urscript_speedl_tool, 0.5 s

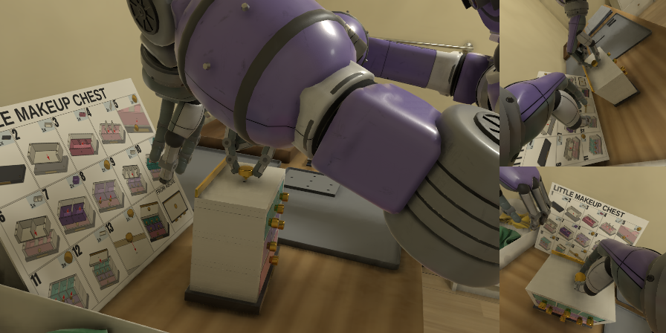R 15 239 711, -7 96 -28, -97 1 26, 10, tips 15 29 124, 15 62 125, 7 45 62, -10 43 55. L -76 198 565, -20 98 2, -12 0 -99, 24, tips 15 -27 124, 21 -66 126, 4 -66 126, -13 -66 121. Base. Camera 426, 3 32 95, 100 -9 0

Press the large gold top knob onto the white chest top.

speedl(in_tool([0.001, -0.001, 0.002, 0.00, 0.00, 0.00]), a=5) # right
rq_move(255) # right
set_thumb([0.000, 0.000, 0.000]) # right
set_index([0.000, 0.000, 0.000]) # right
set_middle([0.000, 0.000, 0.000]) # right
set_ring([0.000, 0.000, 0.000]) # right
speedl(in_tool([0.000, 0.000, 0.000, 0.00, 0.00, 0.00]), a=5) # left
rq_move(192) # left
set_thumb([0.000, 0.000, 0.000]) # left
set_index([0.000, 0.000, 0.000]) # left
set_middle([0.000, 0.000, 0.000]) # left
set_ring([0.000, 0.000, 0.000]) # left
set_base([0.000, 0.000, 0.000])
